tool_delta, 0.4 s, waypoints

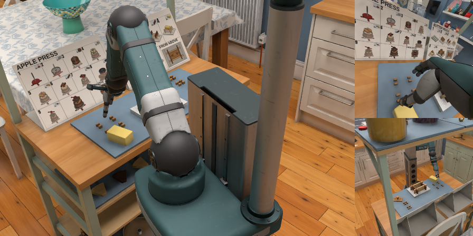R -314 825 1228, -31 95 -1, -2 0 100, 75, tips 15 1 124, 21 91 126, 4 92 125. Base. Camera 961, -3 59 81, 100 4 0

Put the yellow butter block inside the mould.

R500500500500500500501t500500500i500500500m500500500 B620489390
